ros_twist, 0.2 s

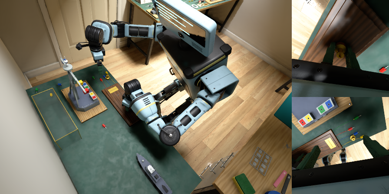R 576 -183 195, 0 0 -100, 0 -100 0, 110. L 457 61 35, 0 -2 -100, 77 64 -1, 27. Base. Camera 710 538 889, -36 -48 -80, -90 40 17

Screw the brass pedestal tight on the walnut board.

right_twist: {linear: {x: 0.000, y: 0.000, z: 0.000}, angular: {x: 0.00, y: 0.00, z: 0.00}}
right_gripper: {position: 0.110}
left_twist: {linear: {x: 0.000, y: 0.000, z: 0.000}, angular: {x: 0.00, y: 0.00, z: -0.19}}
left_gripper: {position: 0.021}
cmd_vel: {linear: {x: 0.000, y: 0.000}, angular: {z: 0.00}}
